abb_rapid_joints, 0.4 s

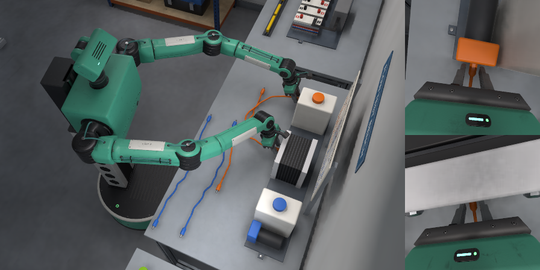R joints 89 -4 -105 44 -101 68 -115, 815 33 59, 38 -8 -92, -21 -98 0, 32. L joints 84 27 -90 40 88 -61 1, 880 341 57, 38 -8 -92, -20 -98 0, 32. Torso joints 634. Base. Camera 748 -791 1564, -17 48 -86, 97 22 -7
T_ROB_R: MoveAbsJ [89.1,-3.9,-105.1,43.9,-101.1,67.9,-115.0], vmax, fine, tool0;
T_ROB_R: g_MoveTo 32.5;
T_ROB_L: MoveAbsJ [83.8,27.4,-90.4,39.9,88.4,-60.5,1.1], vmax, fine, tool0;
T_ROB_L: g_MoveTo 32.5;
Set_torso [634.1];
Set_base [0.0,0.0,0.0];

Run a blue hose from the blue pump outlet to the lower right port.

T_ROB_R: MoveAbsJ [92.8,2.4,-105.5,56.8,-102.0,70.4,-107.1], vmax, fine, tool0;
T_ROB_L: MoveAbsJ [86.4,32.8,-91.7,52.8,84.7,-62.3,12.2], vmax, fine, tool0;
Set_base [0.2,0.0,0.0];
